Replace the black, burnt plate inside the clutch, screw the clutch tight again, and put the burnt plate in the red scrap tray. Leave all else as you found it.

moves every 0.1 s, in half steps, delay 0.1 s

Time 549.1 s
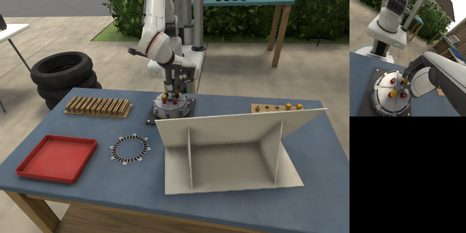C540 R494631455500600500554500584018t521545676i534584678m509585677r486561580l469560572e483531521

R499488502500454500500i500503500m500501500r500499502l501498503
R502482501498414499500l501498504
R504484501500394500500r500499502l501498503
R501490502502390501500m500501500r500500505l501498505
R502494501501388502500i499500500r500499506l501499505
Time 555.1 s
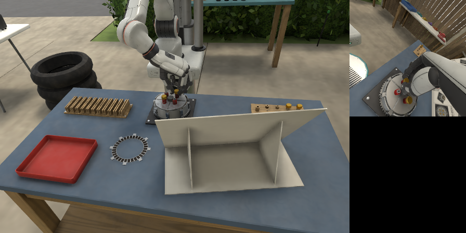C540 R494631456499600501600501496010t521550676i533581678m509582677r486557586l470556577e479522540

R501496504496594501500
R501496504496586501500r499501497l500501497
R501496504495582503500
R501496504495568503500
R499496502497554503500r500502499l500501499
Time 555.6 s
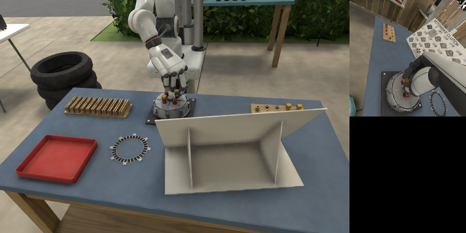C540 R494631456500600501565501424010t521551676i533581678m509582677r486558581l469558573e483516563

R499496502498546501500
R499498504497544503500
R499498502499540504500t505530489i497486494r500502499
R499498502499534502500
R499498502499528502500
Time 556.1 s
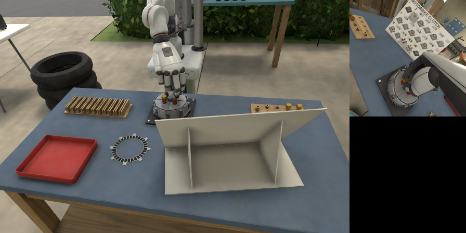C540 R494631456500600501529501404010t521551676i534581678m509582677r486561580l469559572e485515575

R499498502499528502500
R499498502499528502500
R499498502499526502500
R499498502499526502500
R499498502499528502500
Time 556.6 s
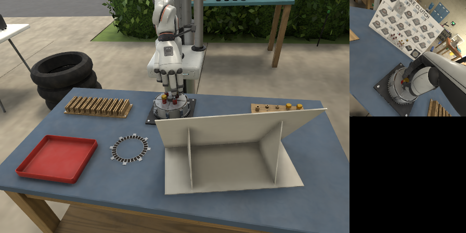C540 R495630456500600500503500400010t521551676i534581678m509582677r486561579l469559572e485516579

R499498502499530502500
R498498501499532502500
R498498501501532502500
R498498501501532502500
R498498501500532500500
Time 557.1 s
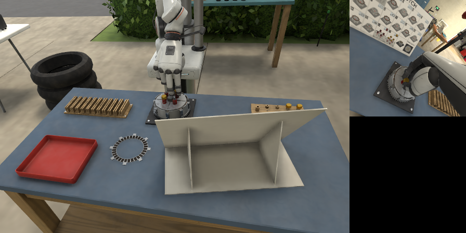C540 R495631456500600500475500403009t520552676i534581678m509583678r486561579l469559572e484516579

R498498501500542500500
R498498501501560502500
R498496501501574502500t508528489m499484494
R496496501499586502500
R496496501501590502500
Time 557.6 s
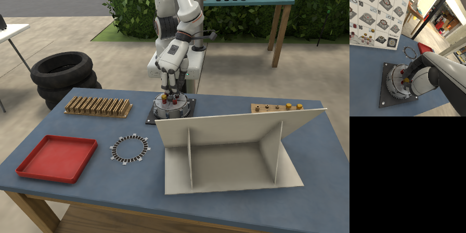C540 R496631456500600499424500435009t516552676i534579677m509584679r486561579l469559572e487516567

R495496503501592502500t512529489m498483492
R498498501502594501500
R497496503504596501500t517529489m499485492
R496496505504588499500t520529490
R499496504502552499500t522529489i496487495m500488494
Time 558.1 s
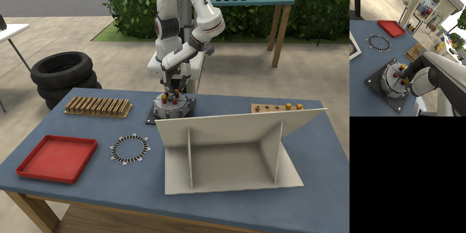C540 R495631456499600499400499507005t511553675i534579677m508580677r486561579l469559572e495519547

R499498504502518499500
Rt524528489
R499498502500500500500
Rt525529489
hold
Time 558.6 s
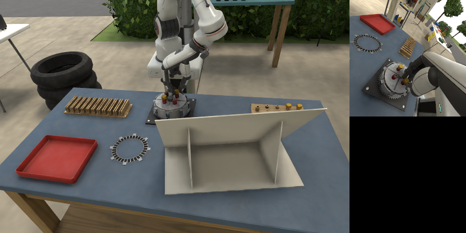C540 R495631456498600499402499520005t511554675i534579677m508581677r486561579l469559572e497522541

hold
Rt526528488i496485494m499486493
hold
R497498503500524500500
R495496503500552500500
R495496503501568498500t524528489i495484493m501488495
R496496499501572498500i495481492m501493497
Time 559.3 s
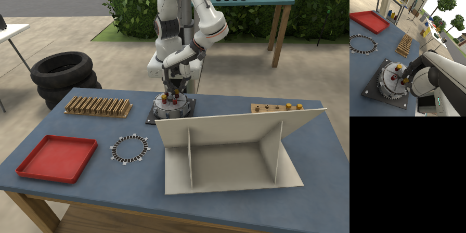C540 R496631456498600499407499536004t513554674i535581678m507577675r486561579l469559572e498523537

R495496496500550500500t524528489i495482492m500496498
R495496494500524500500i495479491m500498499
hold
R493496496
R498498501500500500500i494478491
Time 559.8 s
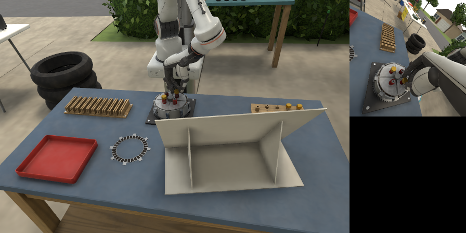C540 R496631457498600501426498567002t513555674i535582678m508574674r486561579l469559572e498528529

hold
Ri495480491
hold
hold
R498498501500500500500i495477491m500498500
hold
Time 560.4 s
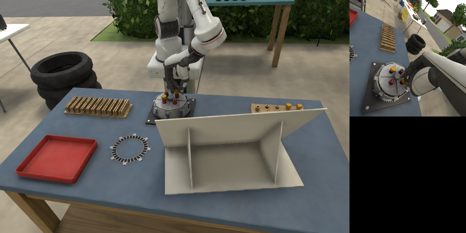C540 R496631457498600501425498567002t513555674i534583678m508574674r486561579l469559572e498527529

Ri496479492
Rt523526490i496477491m499495497
hold
hold
hold
Rt512516495i498486495m500499499
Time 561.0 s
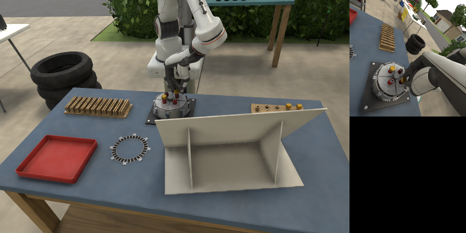C540 R497631458498600501425498567002t517555675i532584678m508571673r486561579l469559572e498527530

Rt502503499i500498499m500499500
Rt500499500i500501500m500501500
Rt501499500i500501500m500502500
Rt502498500i500502500m500503500
Rt502498500i500502500m500503500
Rt504495501i500505500m500509502r500498503l501498503
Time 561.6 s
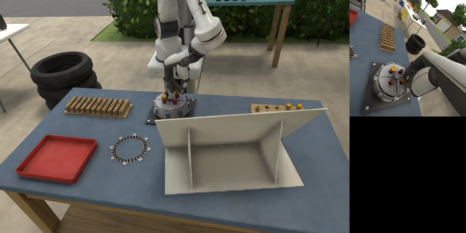C540 R496631457498600501426498567008t515551675i533587679m508574673r486561579l469559572e498527529

Rt506494501i501503499m501511503r500496505l500498505
Rt506494501i501500499m501510503r500497509l501496506
Rt503497501i501498500r500499506l501498507
Rt501500500m500503501r500500503l501500505
Rt500501500r500500503l500501504
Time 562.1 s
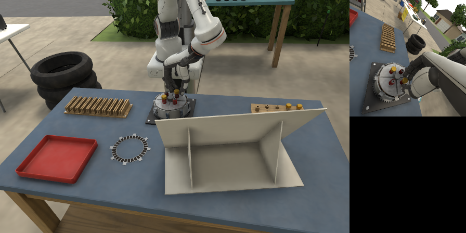C540 R496631457498600501425498567023t522544677i534589678m509587677r486557589l470555581e498528529

Rm500501501r500500503l501500503
Rr500500503
Rr500500503
R498494501
R493484496499502498500
R490476493497502495500
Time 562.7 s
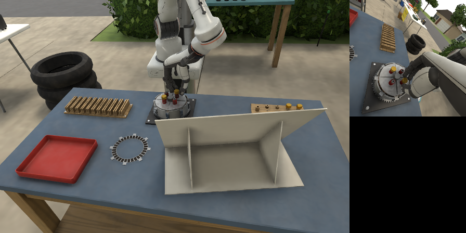C540 R496631457498600501425498567022t522545676i534588678m509588678r486557593l470555584e498527529

R491472495
R494474498
R496474499501500498500
R496478499
hold
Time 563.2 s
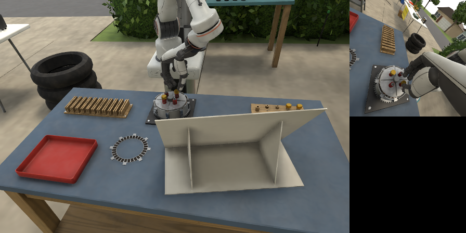C540 R494624455501600500426501567022t522545676i534588678m509588678r486557594l470555584e496526531

hold
hold
R499498502498500499500
hold
hold
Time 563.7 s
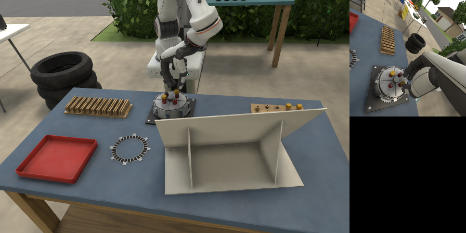C540 R494623455501600500426501567022t522545676i534588678m509588678r486557594l470555584e496526531

R510492501500498500500t500499500i500502500m500502500
R527486500500492500500
R549488498500476500500i500501500
R566496497500458500500
R582502498500446500500
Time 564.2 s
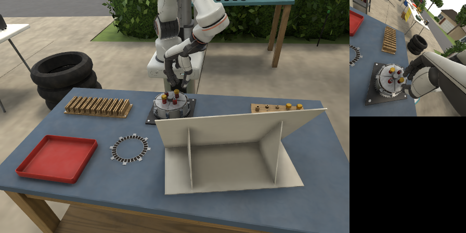C540 R500621454501600500421501561025t522544676i534590678m509590678r486557594l470555584e498526532

R593504497500438500500
R600504495498434499500
R598506494498434499500
R595508496499434498500
R600508495499432498500
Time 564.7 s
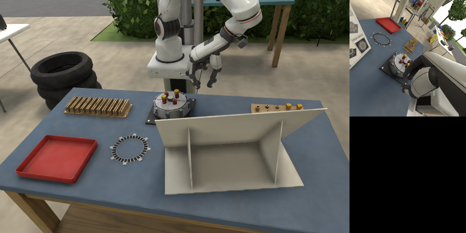C540 R525623452500600501400500508025t522544676i534590678m509590678r486557594l470555584e507526537

R600508495499432498500
R598510494499434498500
R598510494499434496500
R600508495499432496500
R602508496499432496500
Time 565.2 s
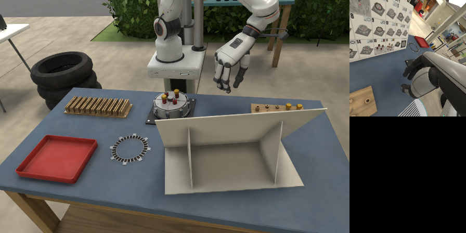C540 R553626449499600501415500447025t522544676i534590678m509590678r486557594l470555584e513526542

R598508494499434496500
R597508492497434495500
R599508492497432495500
R600510493499432496500
R600510493499434496500
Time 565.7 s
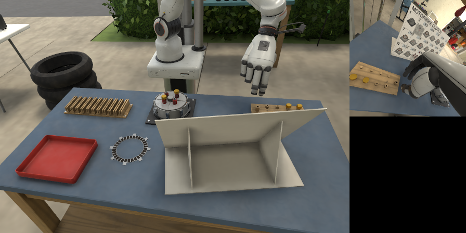C540 R580629447498600501463500407025t522544676i534590678m509590678r486557594l470555584e517526544

R597508492500436494500
R592510493500442494500
R577518494499466496500
R556526496497488495500
R532532497
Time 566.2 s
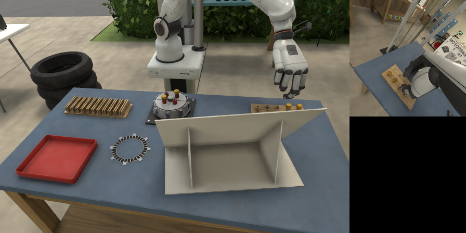C540 R606633445498600501514501401025t522544676i534590678m509590678r486557594l470555584e524531539

R509532499499502496500
R496520499
hold
hold
hold
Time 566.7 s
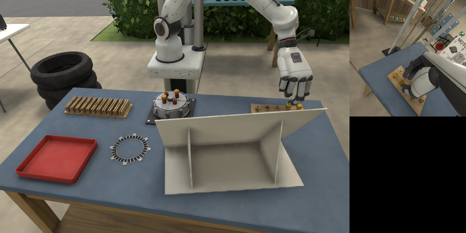C540 R610639444499600500514500401025t522544676i534590678m509590678r486557594l470555584e527534537

hold
hold
R498498499
hold
R498498499
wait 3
R498510501
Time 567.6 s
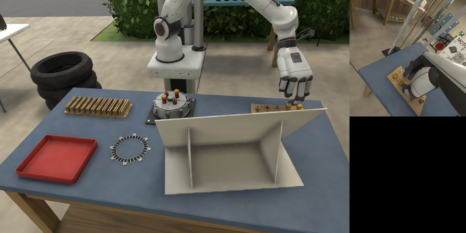C540 R610639444500600500514500401025t522544676i534590678m509590678r486557594l470555584e527534537

R498520501
R498526501
R498524501
R498524501
R498524501
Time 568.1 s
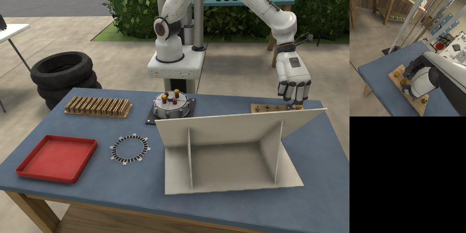C540 R610644444500600500514500401025t522544676i534590678m509590678r486557594l470555584e528536536

R498514501
hold
R499496502
Rt500502500i500497500m500497500
Rt500505500i500494500m500495500
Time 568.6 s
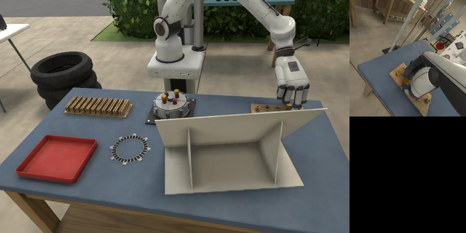C540 R610648444500600500514500401025t522544676i534590678m509590678r486557594l470555584e529537535

Ri500494500m500495500
Rt500504500i500494500m500495500
Rt500499500i500494500m500495500
Ri500499500m500495500
Rm500494500
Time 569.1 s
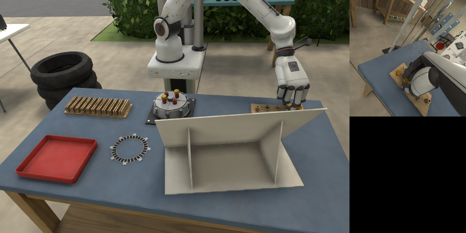C540 R610648444500600500514500401014t522547677i534582679m509583678r486557594l470555584e529537535

Rt500504499i499496499m500499499
Rt500511498i499492498m500497498r500500497l500501498
Rt500512497r500500496l501500496
Rt501512497m500495498r500500496l501501496
Rt502513496i498493497m500494497r500500496l501501496
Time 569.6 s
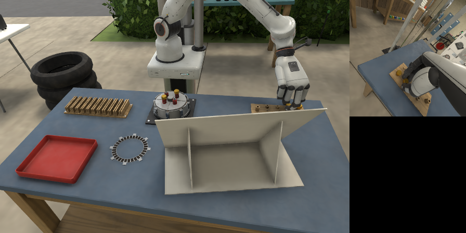C540 R610648444500600500514500401012t521547677i534580678m509580678r486557591l470556582e529537535

Rr500500496l501501496
Ri498493498r500501496l500501497
R498492501t501512497r499501496l500501497
R498484501r499501496l500501497
R498482501
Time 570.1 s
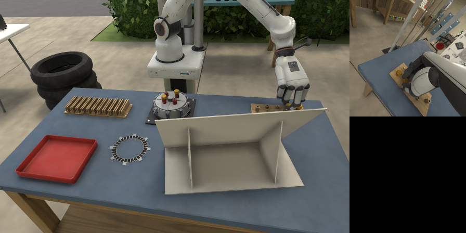C540 R610647444500600500514500401011t521548676i534580679m509580678r486558584l470558576e529536535

R498480501r500501497l500501497
R498470501500498500500t501513496r500502498
R496456501500494500500t502515496i498492497m499494497r500502498
R479446500500482500500t502516495i498491497m499493497r499502499
R458448502501470498500r499502499
